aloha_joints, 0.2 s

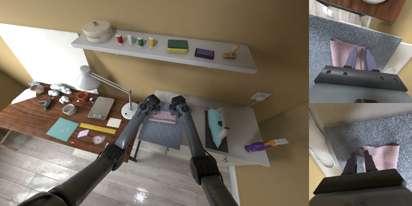R joints 40 -9 -18 49 -12 -80 -60, 646 -43 33, 17 1 -99, -98 -5 -17, 26. L joints 30 -4 -14 66 -19 -87 -55, 614 108 33, 17 1 -99, 98 5 17, 26. Torso joints 544. Base. Camera 228 16 784, 52 12 -84, 23 -97 0
[0.526, -0.065, -0.241, 1.160, -0.324, -1.517, -0.953, 0.27, 0.698, -0.164, -0.322, 0.861, -0.210, -1.402, -1.050, 0.28, 0.544, 0.000, 0.000, 0.000]

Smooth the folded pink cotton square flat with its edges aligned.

[0.523, -0.063, -0.244, 1.158, -0.322, -1.508, -0.952, 0.27, 0.680, -0.159, -0.327, 0.882, -0.211, -1.404, -1.047, 0.28, 0.544, 0.000, 0.000, 0.000]
